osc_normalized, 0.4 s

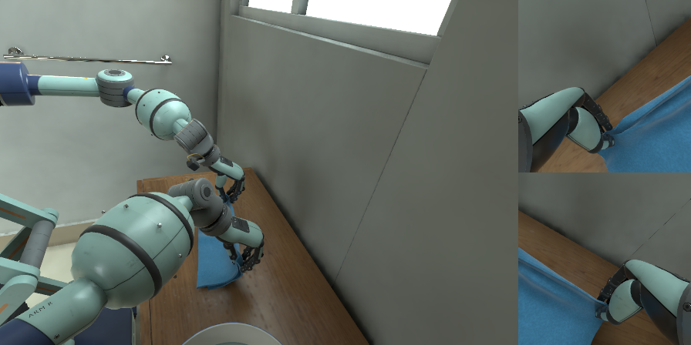R 633 -266 68, 1 0 -100, 99 -16 1, 4, tips 15 35 125, 22 54 126, 4 54 126, -12 47 122. L 669 -49 65, 0 1 -100, -99 15 0, 6, tips 16 -33 125, 21 -55 126, 4 -54 125, -12 -48 122. Camera 473 -627 548, 37 76 -53, 92 -37 11

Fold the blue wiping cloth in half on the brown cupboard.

[0.156, -0.024, 0.318, 0.000, 0.000, 0.000, 1.00, 0.000, 0.000, 0.000, 0.000, 0.000, 0.000, 0.000, 0.000, 0.000, 0.000, 0.000, 0.000, 0.164, -0.021, 0.317, 0.000, 0.000, 0.000, 1.00, 0.000, 0.000, 0.000, 0.000, 0.000, 0.000, 0.000, 0.000, 0.000, 0.000, 0.000, 0.000]
